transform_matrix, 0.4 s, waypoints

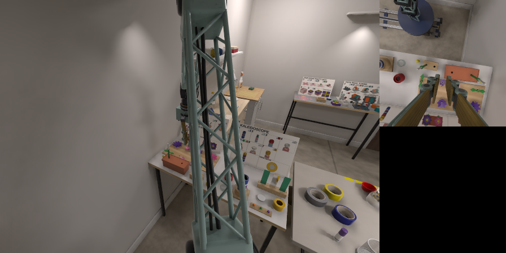R 449 -560 289, 1 0 -100, 100 2 1, 21. Base. Camera 26 132 884, 44 -74 -51, -86 -51 0
matrix: -0.021 1.000 0.013 0.449 1.000 0.021 0.000 -0.560 -0.001 0.013 -1.000 0.289; gripper: 0.021
base: 0.000 0.000 0.000

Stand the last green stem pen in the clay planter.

matrix: -0.020 1.000 0.000 0.348 1.000 0.020 0.000 -0.554 0.000 0.000 -1.000 0.244
